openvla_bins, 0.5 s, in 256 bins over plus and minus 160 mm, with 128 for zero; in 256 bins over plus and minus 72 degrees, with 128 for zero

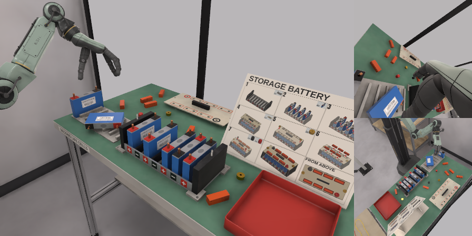R -318 -178 982, 11 98 19, 94 -17 29, 115, tips 19 -16 146, 27 124 149, 5 129 148, -16 130 144. Base. Camera 1414, 2 -87 -49

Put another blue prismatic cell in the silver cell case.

137 184 105 179 137 147 255 128 128 129 128 127 129 128 128 128 129 128 128 128 128 128
